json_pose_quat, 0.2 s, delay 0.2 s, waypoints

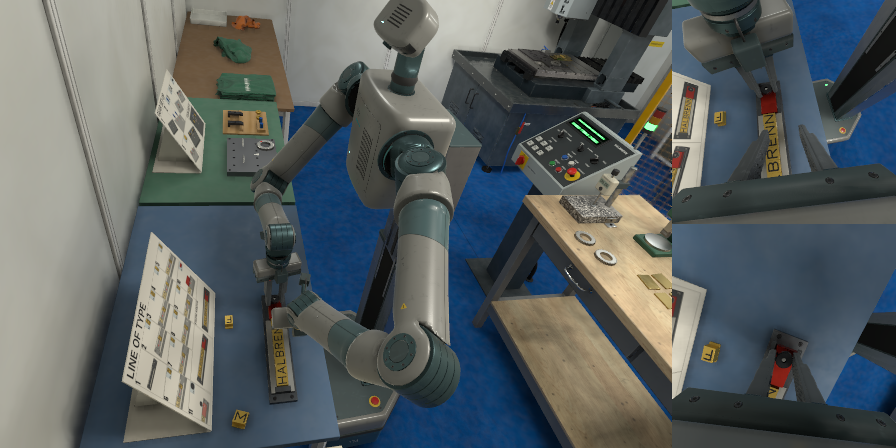R 351 118 888, 1 -1 -100, -98 -17 -1, 30. L 324 250 940, -2 -50 -87, -100 5 0, 54. Camera 512 930 1910, -27 -72 -64, -96 24 14
{"right": {"position": [0.351, 0.118, 0.888], "rotation": [0.000, 0.766, -0.643, 0.004], "gripper": 0.030}, "left": {"position": [0.324, 0.250, 0.940], "rotation": [0.187, 0.666, -0.700, 0.179], "gripper": 0.054}}

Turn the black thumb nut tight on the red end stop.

{"right": {"position": [0.351, 0.116, 0.896], "rotation": [0.001, 0.764, -0.645, 0.004], "gripper": 0.060}, "left": {"position": [0.324, 0.249, 0.940]}}
